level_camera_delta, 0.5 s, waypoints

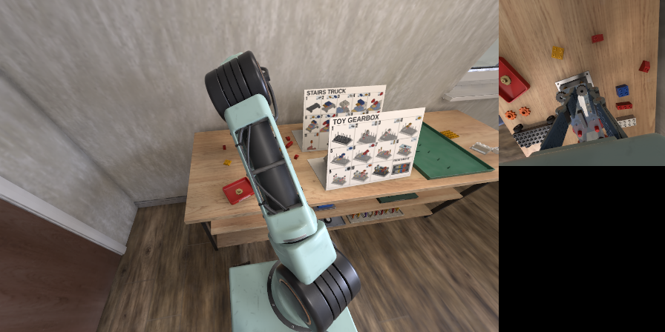R -21 504 627, -1 100 0, -18 0 98, 23. Base. Head -8 48. Camera 605, 0 74 67, 100 0 0

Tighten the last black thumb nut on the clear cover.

R500501500500612500487 B500500500 E501499
